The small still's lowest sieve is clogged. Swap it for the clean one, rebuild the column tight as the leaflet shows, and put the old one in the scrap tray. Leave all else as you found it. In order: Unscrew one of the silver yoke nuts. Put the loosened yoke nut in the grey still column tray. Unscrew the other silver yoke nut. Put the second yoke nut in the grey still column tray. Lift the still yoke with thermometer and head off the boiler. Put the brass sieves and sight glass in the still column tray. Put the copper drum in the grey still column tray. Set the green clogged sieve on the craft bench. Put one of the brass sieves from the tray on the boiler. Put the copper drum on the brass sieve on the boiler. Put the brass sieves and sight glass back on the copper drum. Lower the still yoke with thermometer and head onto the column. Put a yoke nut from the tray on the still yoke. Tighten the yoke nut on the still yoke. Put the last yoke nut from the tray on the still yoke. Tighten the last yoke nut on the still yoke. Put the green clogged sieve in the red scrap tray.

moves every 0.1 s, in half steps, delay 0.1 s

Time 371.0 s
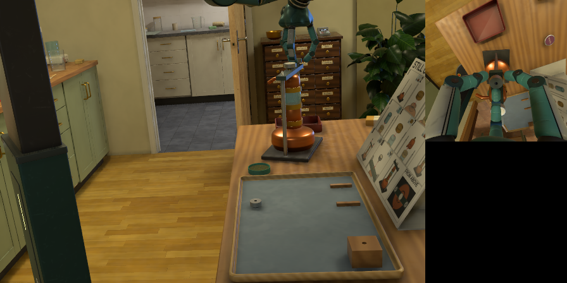C518 R558555612500600501561501421035t500475652i523513653m478513653e507496577

hold
R500500500500500500500
hold
Rt500502500i497498500m503498500
Rt500504500i495497500m505497500
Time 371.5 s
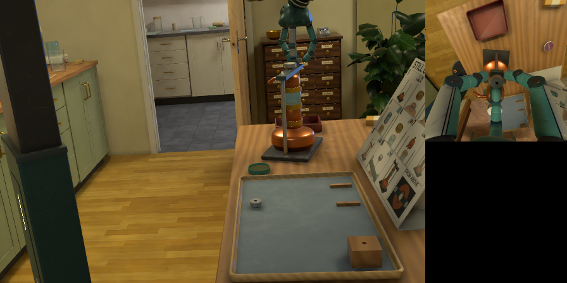C518 R558555612500600500563500422034t500475652i522513653m478513653e507496578

hold
Rt500504501i495497500m505497500
Rt500504501i495497500m505497500
Rt500505500i497499500m501500500
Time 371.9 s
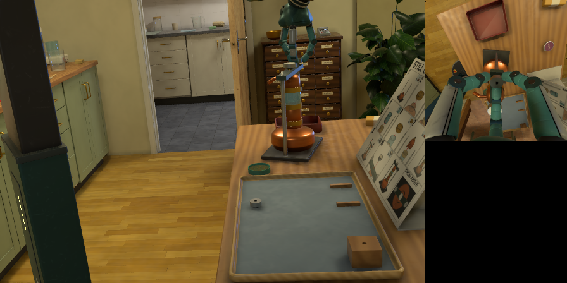C518 R558555612500600500563500422024t500480653i518510653m483510653e507496577

Rt500506499i499500499m500500499
Rt500504498i494497497m506497497
Rt500508496i488493494m513492494
R501500498t500512494i482490490m519489490
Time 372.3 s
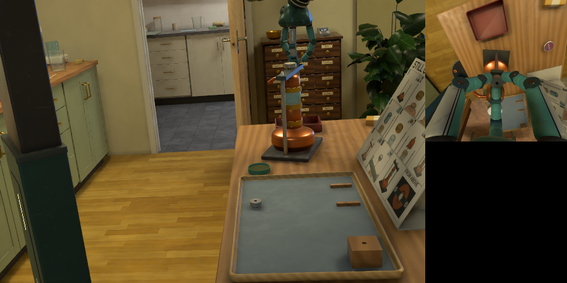C518 R558555612500600500563500422021t500482653i517510653m483510653e507496577

R501500498500502500500t500513494i481489490m519489490
R502500501500516500500
R500500500500532500500i482490490
R500500500500550500500m518490490
